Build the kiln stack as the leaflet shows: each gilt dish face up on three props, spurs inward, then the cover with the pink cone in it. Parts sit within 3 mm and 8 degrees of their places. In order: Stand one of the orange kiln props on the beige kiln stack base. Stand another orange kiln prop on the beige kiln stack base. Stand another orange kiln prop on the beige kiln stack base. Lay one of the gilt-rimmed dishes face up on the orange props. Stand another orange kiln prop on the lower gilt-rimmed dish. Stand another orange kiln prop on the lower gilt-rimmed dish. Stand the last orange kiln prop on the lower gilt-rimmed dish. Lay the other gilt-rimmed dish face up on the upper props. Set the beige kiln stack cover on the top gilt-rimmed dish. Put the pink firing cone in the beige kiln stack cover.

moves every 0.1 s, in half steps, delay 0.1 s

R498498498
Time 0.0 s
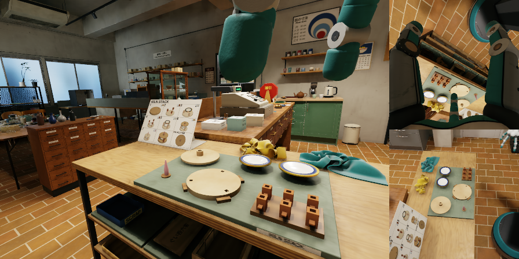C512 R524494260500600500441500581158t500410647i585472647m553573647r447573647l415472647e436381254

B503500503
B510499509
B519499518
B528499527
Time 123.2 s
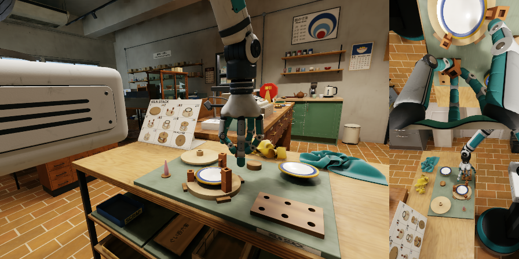C512 R528539367500600500599500511019t500481646i589471645m509514646r490514646l411471645e483394327

R467496512500462500500
R467498512500462500500
R467498514500462502500
R467498516500462502500
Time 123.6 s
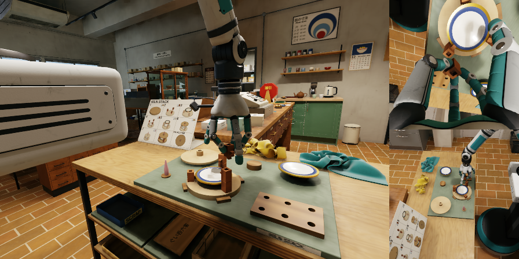C512 R522539369500600500594500535019t500481646i589471645m509514646r490514646l411471645e480393328

R467498516500462500500t500515492m495485491r503491495
R467498514502462500500
R467498514502462500500
R467500514500462500500
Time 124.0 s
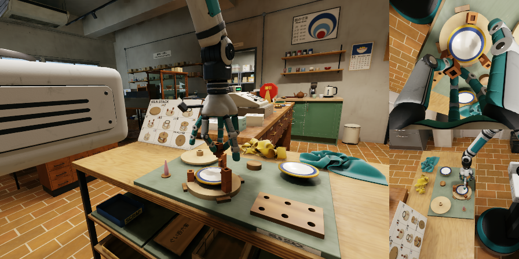C512 R514539374500600500578500563019t500481647i589471645m509513646r490514645l411471645e476392330

R467500514500462500500
R467500512500462500500
R467498512500462500500r502491496
R469500515500462500500
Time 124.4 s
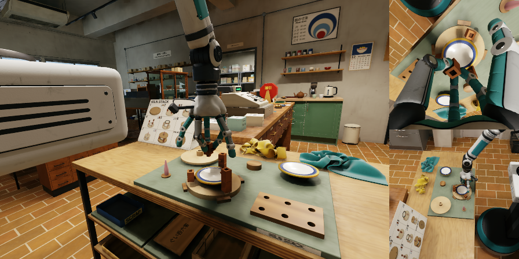C512 R507539377500600500559500580019t500481647i589471645m509513646r490514645l411471645e473392331

R469500515502462502500
R467500512502462502500
R465502514500462500500
R465508514500464500500
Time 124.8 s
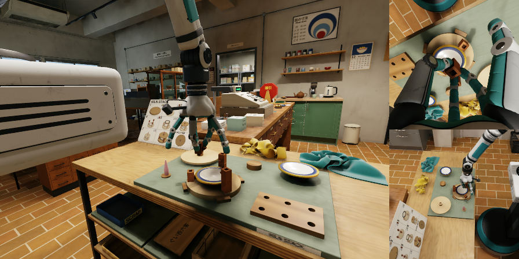C512 R499539381500600500531500595019t500481647i589471645m509513646r490514645l411471645e470392333

R467526512500466500500
R474540510500472500500
R483544505502482500500
R492538499502492500500m496485492
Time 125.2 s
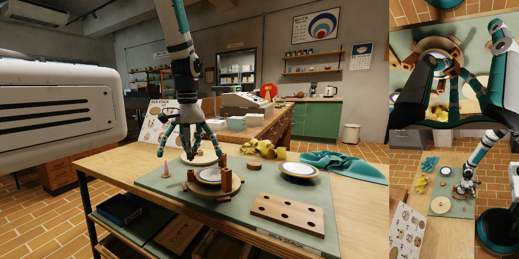C512 R493546384500600500508500600019t500481647i589471645m509513646r490514645l411471645e469394338

R498530498
R500520500
R500514500r501492496
R500508498
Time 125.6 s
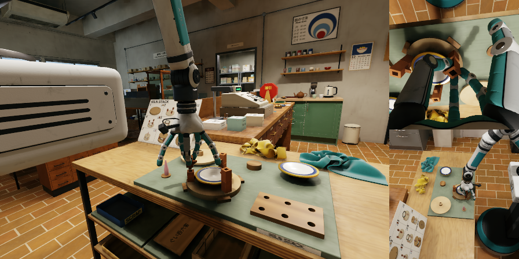C512 R492552384500600500506500600019t500481647i589471645m509513646r490514645l411471645e471398343

R502504498
hold
R500498498
hold
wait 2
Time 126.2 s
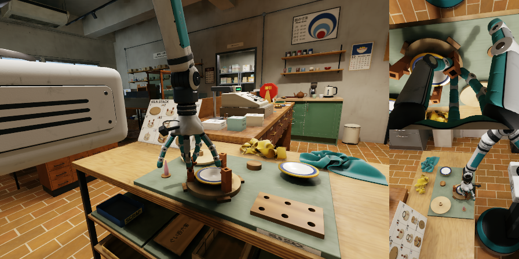C512 R492553384500600500506500600019t500481647i589471645m509513646r490514645l411471645e471399344

hold
R502500498t500516491m496484491r500492497
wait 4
R500500498
R500502498
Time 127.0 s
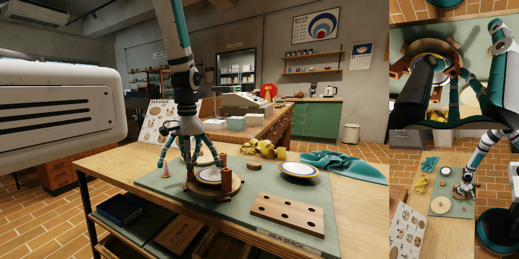C512 R493554384500600500506500600019t500481647i589471645m509513646r489514645l411471645e471400344

R500502498
R500504498
R502504498
R502504498
